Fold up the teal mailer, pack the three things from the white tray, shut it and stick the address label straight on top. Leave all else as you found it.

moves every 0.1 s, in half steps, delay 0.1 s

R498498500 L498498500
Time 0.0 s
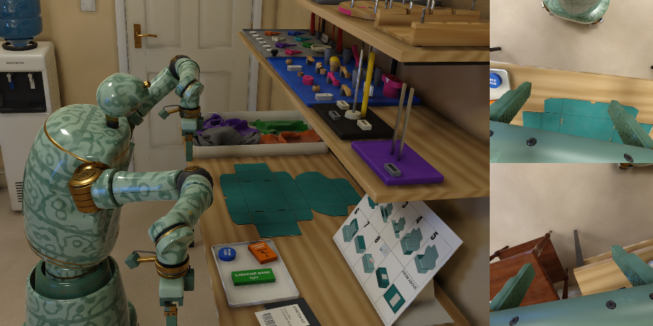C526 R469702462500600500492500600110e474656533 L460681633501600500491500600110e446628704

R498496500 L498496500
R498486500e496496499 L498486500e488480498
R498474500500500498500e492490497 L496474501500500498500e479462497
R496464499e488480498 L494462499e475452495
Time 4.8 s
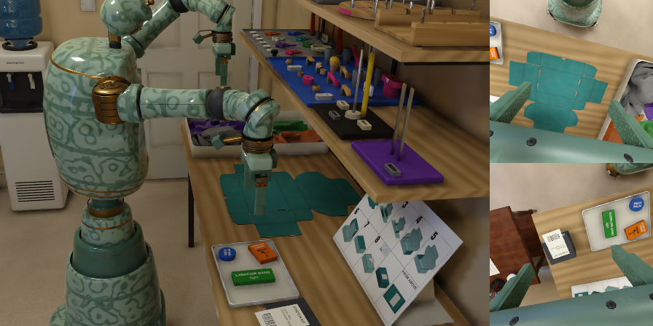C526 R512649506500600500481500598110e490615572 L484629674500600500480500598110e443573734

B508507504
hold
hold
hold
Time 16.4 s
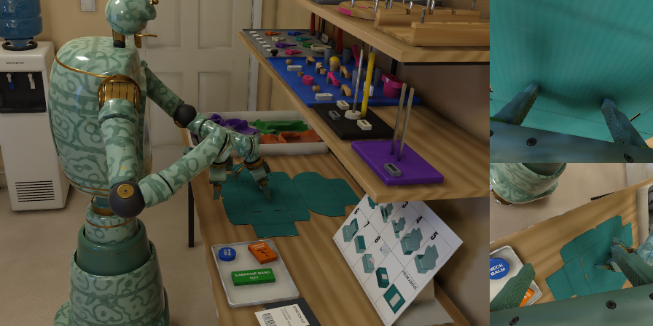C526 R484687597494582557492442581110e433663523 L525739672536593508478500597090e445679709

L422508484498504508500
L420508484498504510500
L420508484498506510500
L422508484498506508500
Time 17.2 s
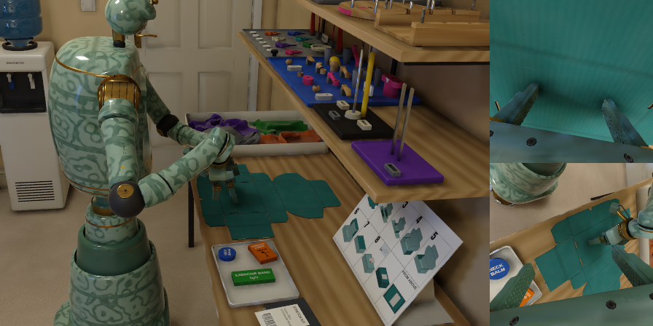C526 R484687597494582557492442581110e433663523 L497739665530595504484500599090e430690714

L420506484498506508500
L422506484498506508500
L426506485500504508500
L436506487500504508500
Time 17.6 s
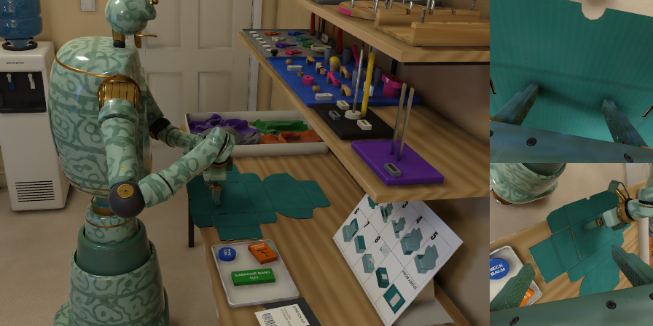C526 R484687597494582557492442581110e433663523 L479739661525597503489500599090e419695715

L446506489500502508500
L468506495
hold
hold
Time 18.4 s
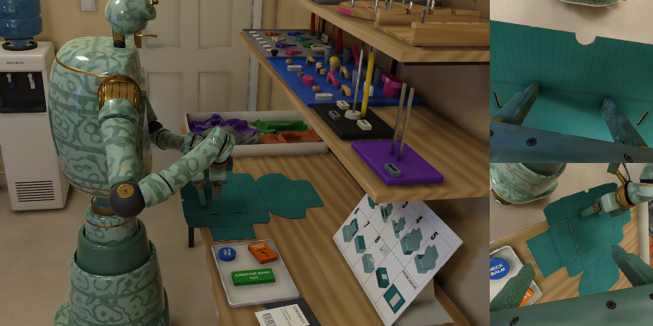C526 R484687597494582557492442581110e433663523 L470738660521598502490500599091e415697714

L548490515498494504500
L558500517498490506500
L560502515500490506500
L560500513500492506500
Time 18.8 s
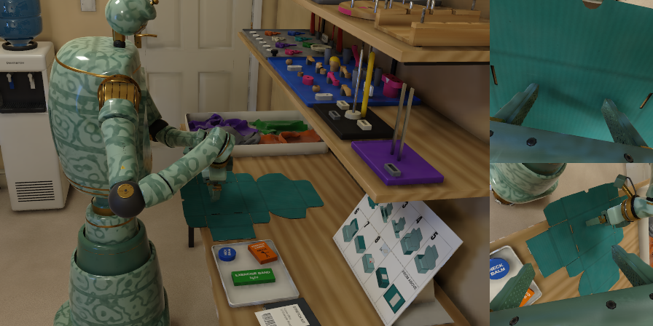C526 R484687597494582557492442581110e433663523 L480736662518598502485500599091e421695713

L560500513498492506500
L560500513498492504500
L558500515500492504500
L558500515500492504500
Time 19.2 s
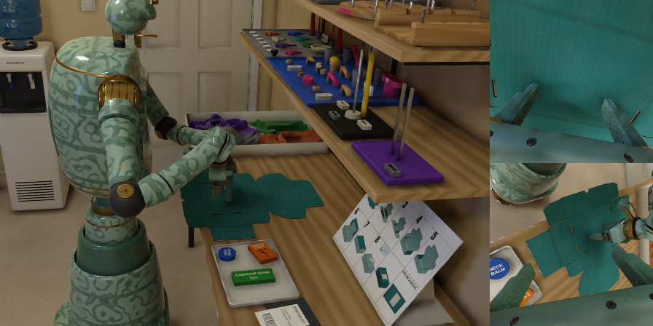C526 R484687597494582557492442581110e433663523 L493736665513599503479500598091e430691710

L554500513498492504500
L532506509498494502500
L510512504
L498516500
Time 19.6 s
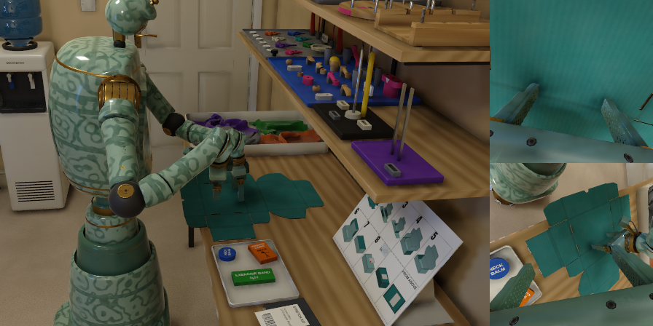C526 R484687597494582557492442581110e433663523 L502738668510599503474500597091e438686708

L496516498
L488510496500502500500
L476506492500506500500
L462506487500510500500e478514512
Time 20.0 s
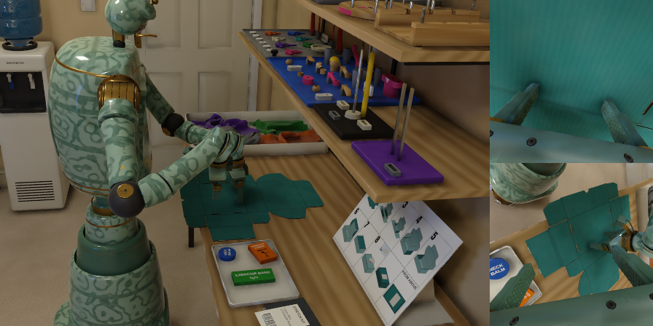C526 R484687597494582557492442581110e433663523 L501739667511599503475500597090e437686708

L450506483500510500500
L446506483500512502500
L446506481500512502500
L446506481500512502500
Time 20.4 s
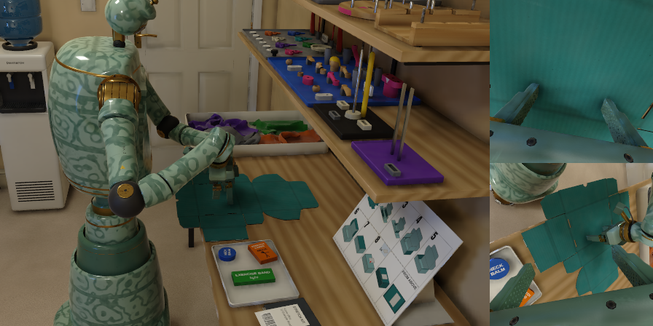C526 R484687597494582557492442581110e433663523 L492739664512599502483500599090e432689709

L442506483500512502500
L442506483500512502500
L444506483500512502500
L452504485500510502500
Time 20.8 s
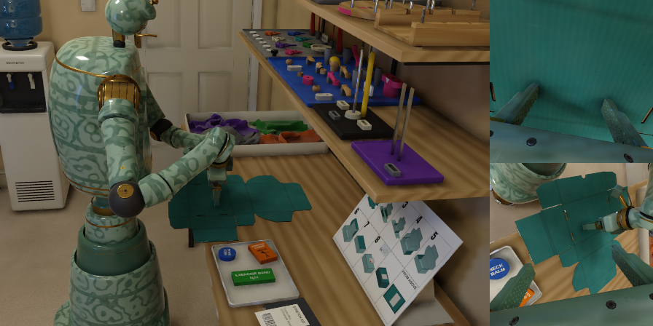C526 R484687597494582557492442581110e433663523 L480739660512599501492500600090e424694710

L462504489500508502500
L476504492
hold
hold
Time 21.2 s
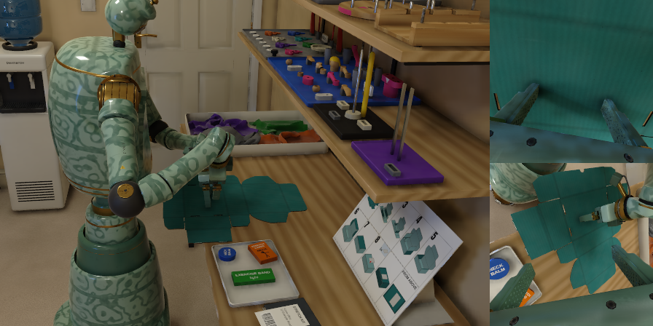C526 R484687597494582557492442581110e433663523 L475739658512599500496500600090e421695710

hold
R532524511506502490500 L470482517500496508500e484506510
R566548525514504482500 L441462535498494514493
R583558534518506478500 L417466550498490520500
R583558534520506476500e498588586 L405486558498488524497e441514537
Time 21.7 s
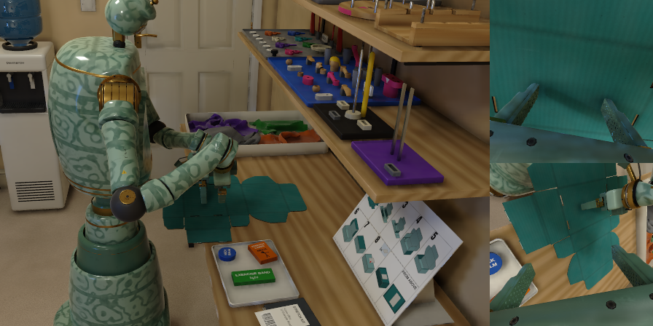C526 R490691599499579561489439579110e433671528 L469736661507600500494501600083e417696712

R583558532518508476500e498582594 L407510552498490524500e459502563
R585560534518508476500 L425528543498492522500e471496563
R585558534518508476500 L457528527e481496534
R585558534518508476500 L484518510500498506500
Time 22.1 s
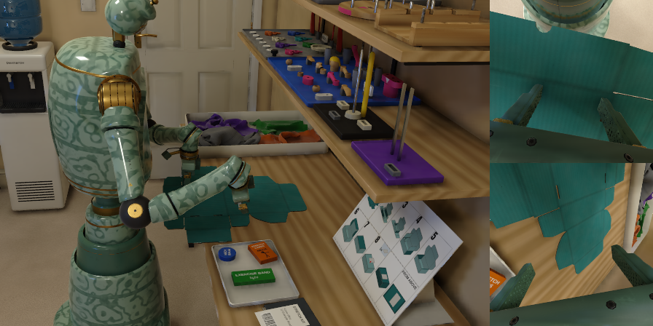C526 R508704606514569571482431570110e434687547 L451737671491600498486501599080e407698723

R585558534517508474500 L498510500
R585560534517508474460 L500510500
R577566531519508472460 L500510502
R560568525519508472460 L500508502
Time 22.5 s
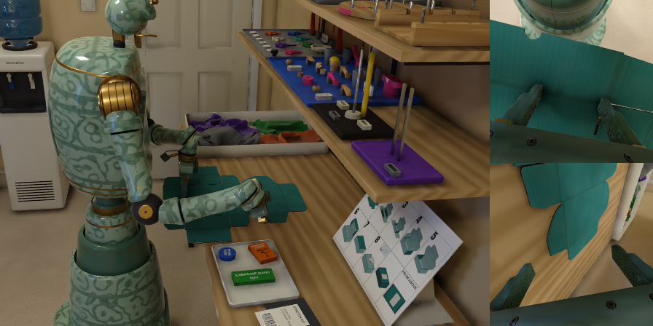C526 R527717614529553580471426560086e440695569 L449740673489599498485500599080e405697724

R534546517514508482477 L500506500
hold
R502502500 L500502500500500500500
hold
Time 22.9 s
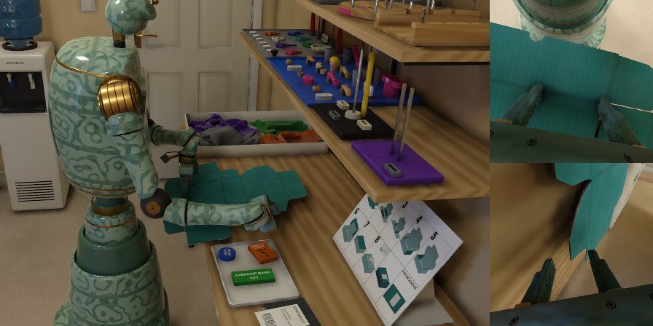C526 R533725617537543582465424555048e441696574 L449741673489599498485500599080e405698724

hold
hold
R500510520498500506500
R503520540498500510500
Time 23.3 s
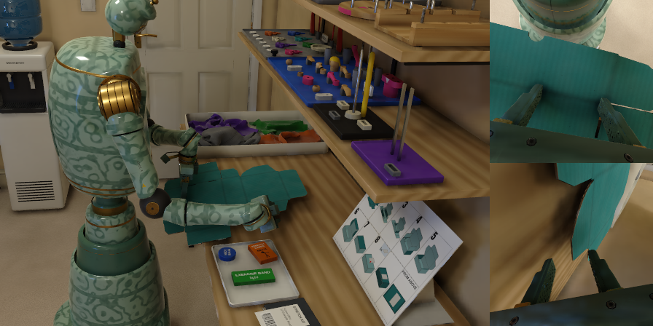C526 R533726617538543582465425556048e441696575 L449741673488599499485500599080e405698724

R503516552498500510500e511502534
R499508554e503504536
R491502554
R487500552500500500474
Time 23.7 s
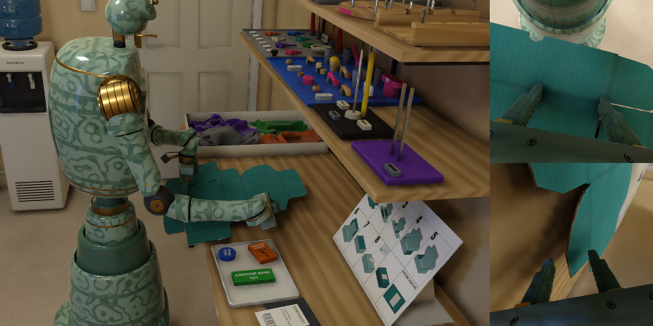C526 R533729628535546582469423556048e442696582 L449741673488599499485500599080e405698724

R491496536
R492492520500500500464
R494488512
R494486510 L500502500
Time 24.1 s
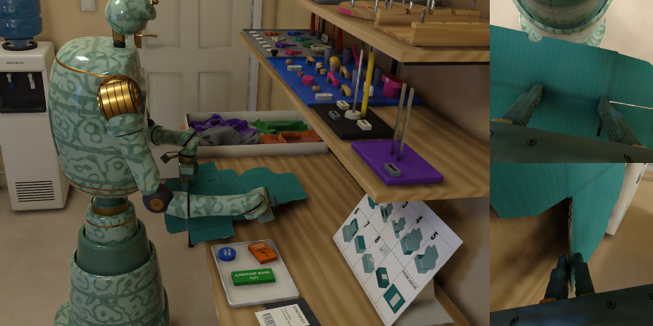C526 R532727635535546582470423556004e440697584 L449740673489599499485499599080e406698724

hold
R496498504 L502500502500502498500
L512482504502502486500
L530462505503500472500
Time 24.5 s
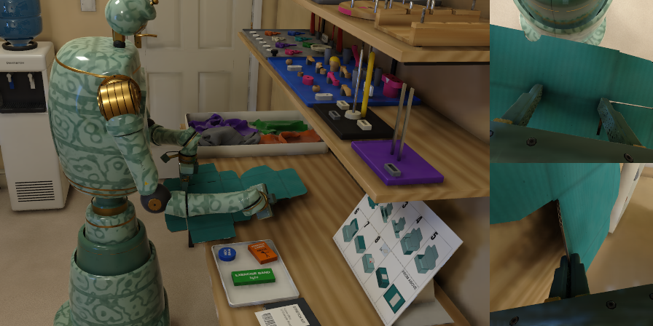C526 R531726636536546581471423556002e440697585 L450740673490599499485499599080e405698724

L552458505505500460500
L568468505507500450500
L572480503509500440500
L566488501509500436500
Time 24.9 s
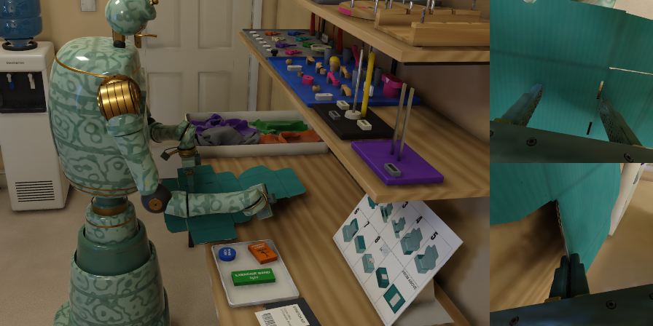C526 R531726636535546582470423556002e440697585 L461733674521598504485500599080e407696728

L558496501509500432500e509482544
L546504499509502434500e509484538
L526512499505502456500
L508520500
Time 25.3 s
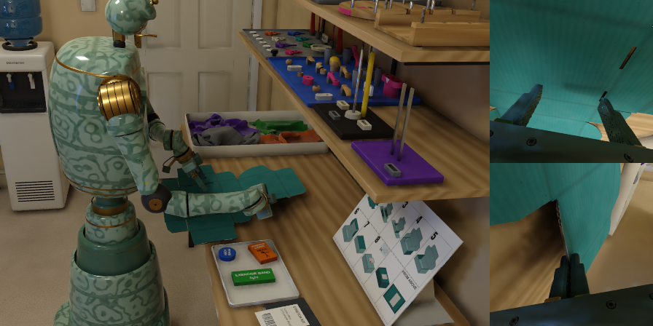C526 R531726636535546582470423556002e440697584 L472732674558581509485500599080e408694733

L500524500
L500526500
L500518500
L500512500
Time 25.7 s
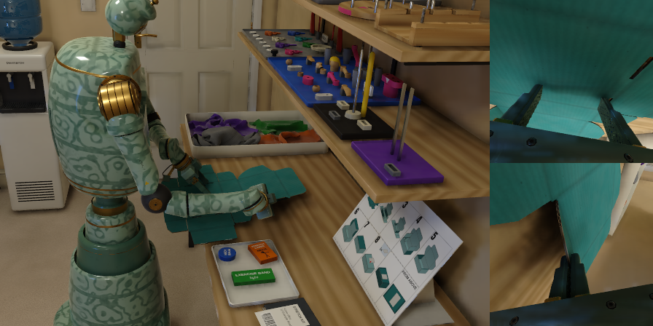C526 R531726636535546582470423556002e440697584 L473737674564576509485500599080e408694735

L498510500
L498512500
L498512500
hold
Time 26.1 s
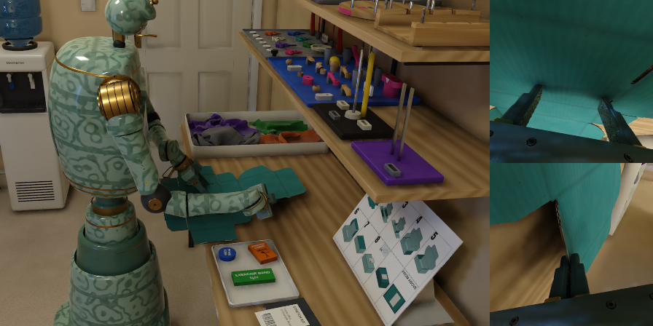C526 R531726636535546581470423556002e440697585 L473738674565576509485501599080e408694735

hold
R502490514500490496515
R503482526504482488507
R492468520512476480500
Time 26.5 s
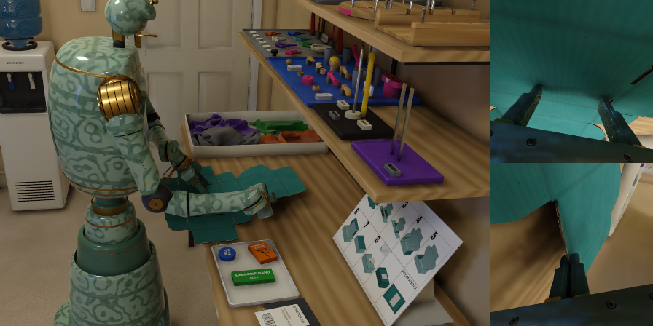C526 R532724639533543584464424554002e442697585 L474738674565575510484500599080e408694735

R478458504520474476500
R470454495523470474500
R466456493523468472500
R468456491521468470500
